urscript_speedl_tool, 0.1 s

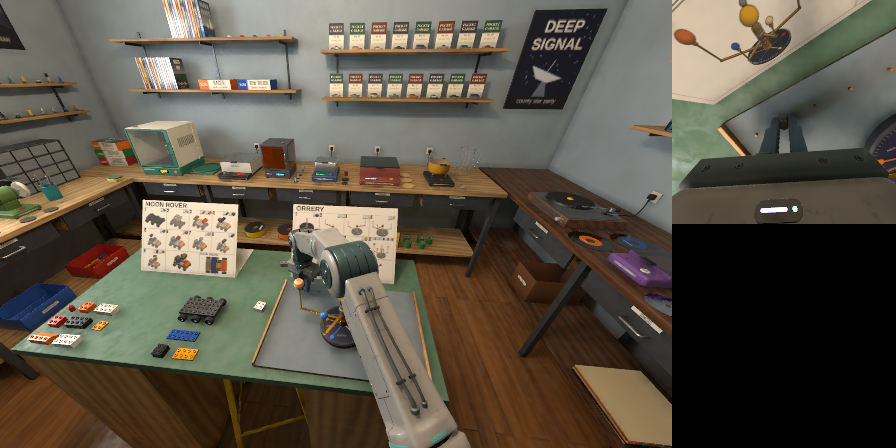R -116 687 652, 0 100 0, 86 0 -51, 12. Base. Camera 717, 0 53 85, 100 0 0

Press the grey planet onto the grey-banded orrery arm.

speedl(in_tool([0.000, 0.000, 0.000, 0.00, 0.00, 0.00]), a=5)
rq_move(255)
set_base([0.000, 0.000, 0.00])
